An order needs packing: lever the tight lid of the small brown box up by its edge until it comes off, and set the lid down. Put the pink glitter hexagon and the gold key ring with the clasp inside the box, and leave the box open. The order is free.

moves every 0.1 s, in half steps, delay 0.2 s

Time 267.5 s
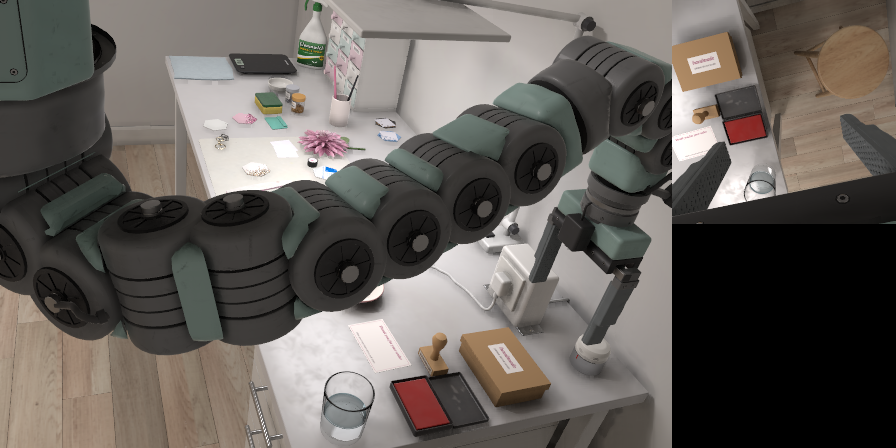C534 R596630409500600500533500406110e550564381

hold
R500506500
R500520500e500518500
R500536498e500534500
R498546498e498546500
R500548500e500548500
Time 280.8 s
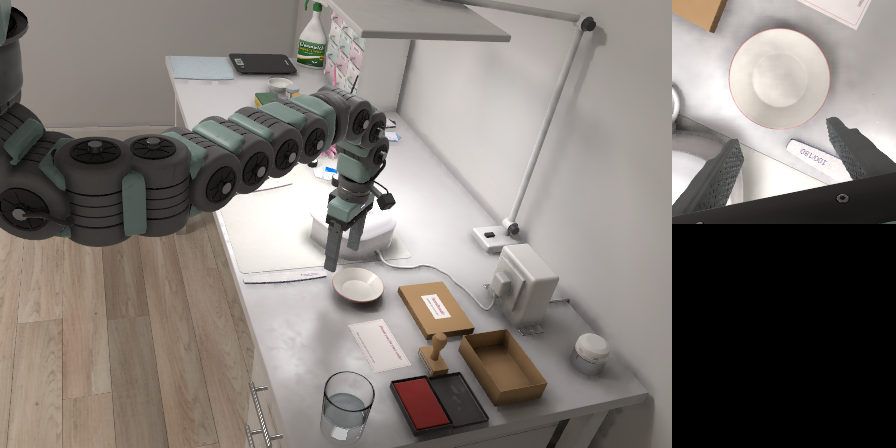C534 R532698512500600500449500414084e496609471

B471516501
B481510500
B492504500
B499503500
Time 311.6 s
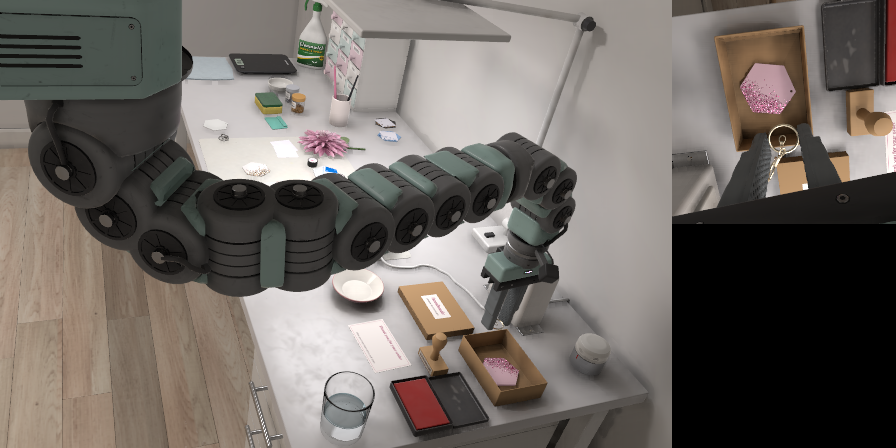C534 R602689465499600500410499457029e559603434

R533538446
R533546446
R521554465502500498500
R509560486
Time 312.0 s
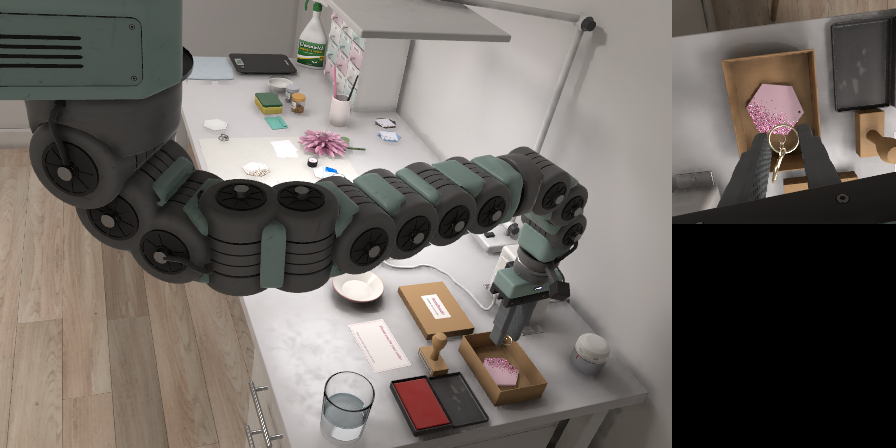C534 R607694457499600500410499457029e562605431

R502554498500500498500
R501540504
R500530500
R498524500500500500515
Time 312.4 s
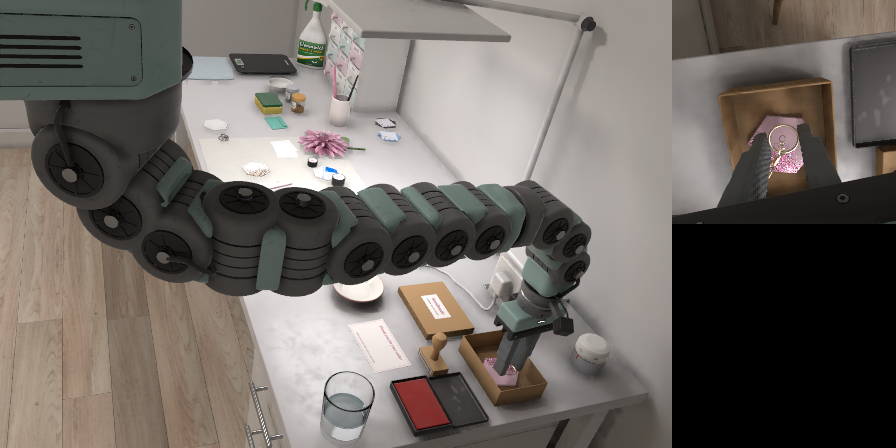C534 R610706452499600500410499457029e564614429

R498514502500500500509
hold
hold
hold
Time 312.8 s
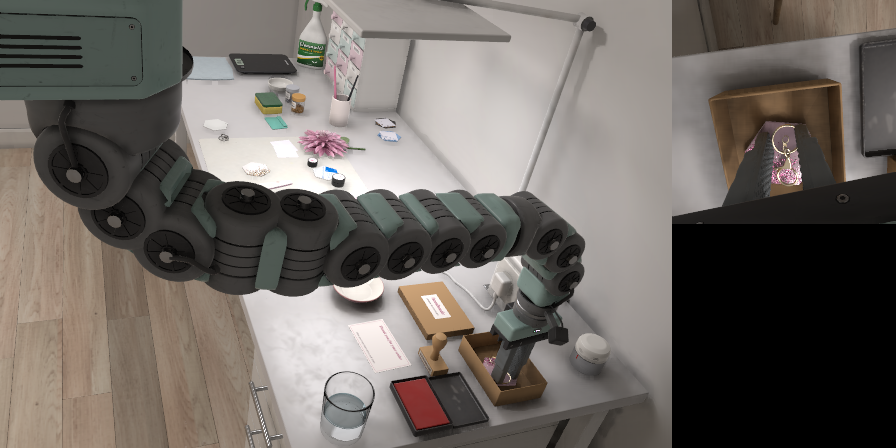C534 R610710453500600500410500457024e563617430

hold
hold
hold
R500478498
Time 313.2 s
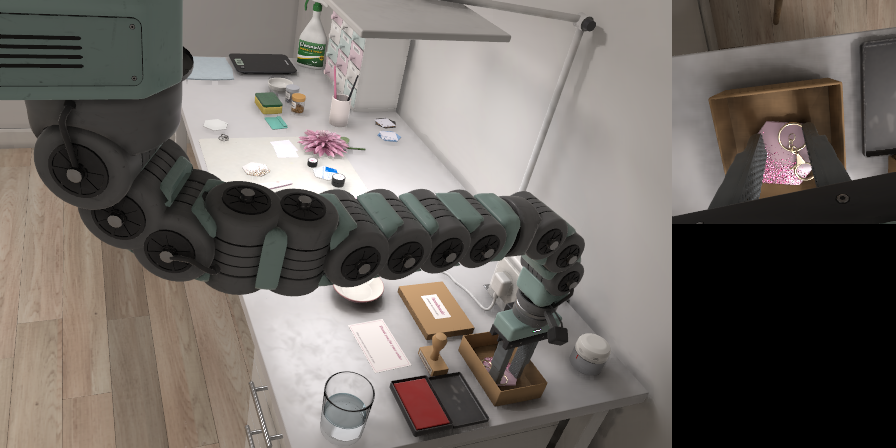C534 R610710453500600500409500458038e563617430

R498452498500500500532
R500426498
R496410499
R491402498
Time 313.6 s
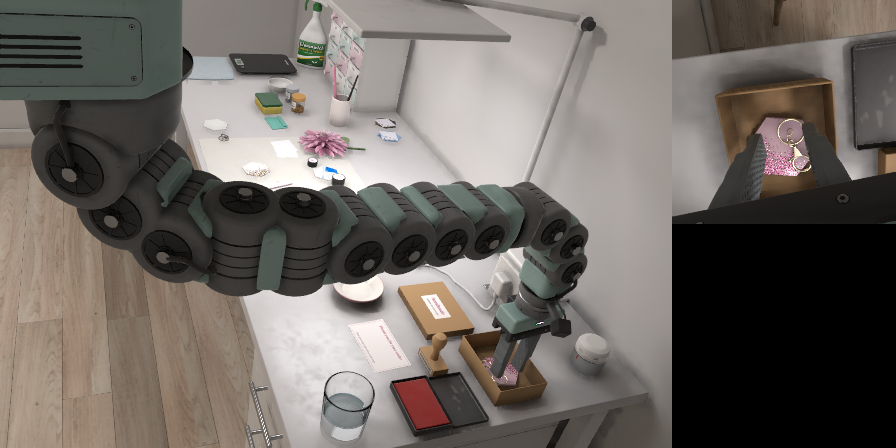C534 R610704452500600500409500458038e563613429

R487406497
R489422498
R491444498500500502500
R494470501
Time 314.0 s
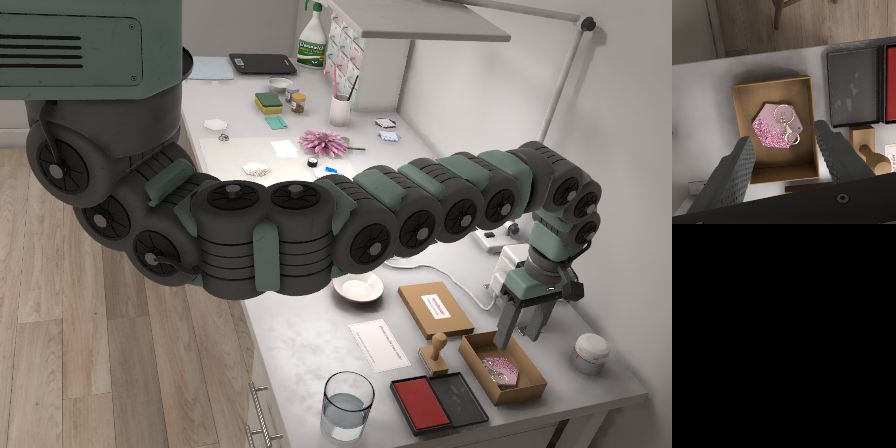C534 R608687452501600500410501457060e561599425

hold
hold
hold
hold
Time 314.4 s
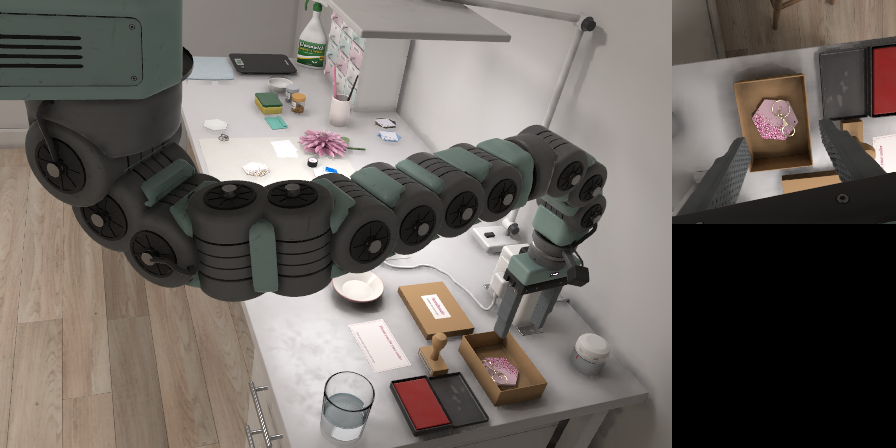C534 R607679451500600500409500457070e560595424

hold
hold
hold
hold
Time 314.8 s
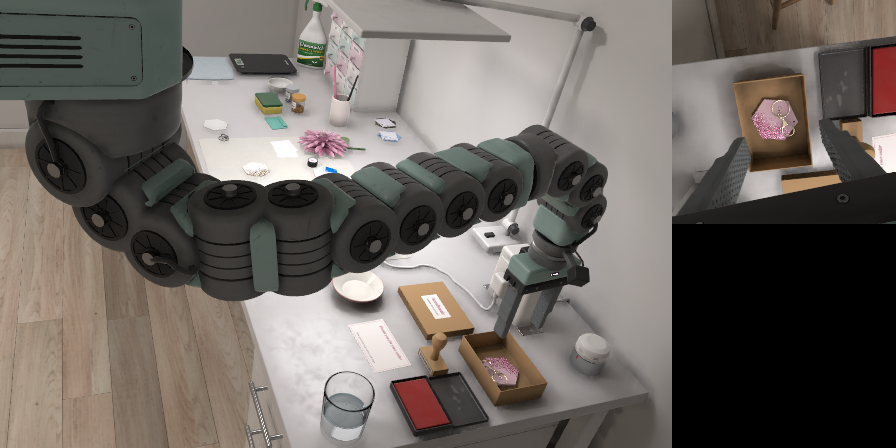C534 R607679451500600500409500457070e560595424

hold
hold
hold
hold
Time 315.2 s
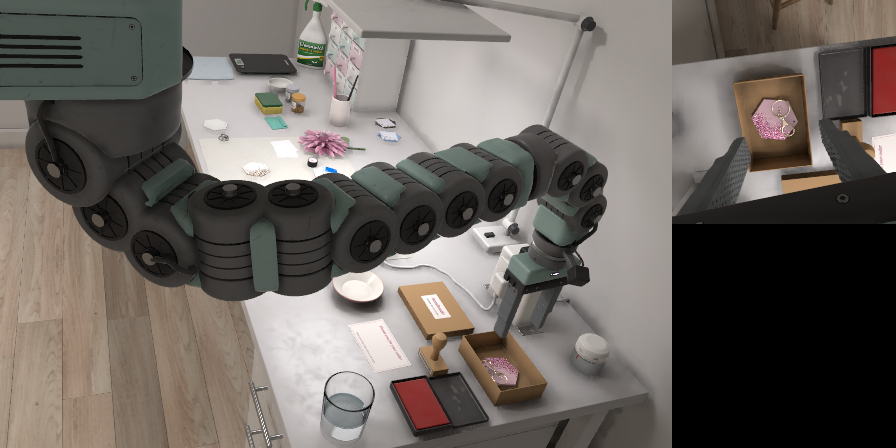C534 R607679451500600500410500457070e560595424

done
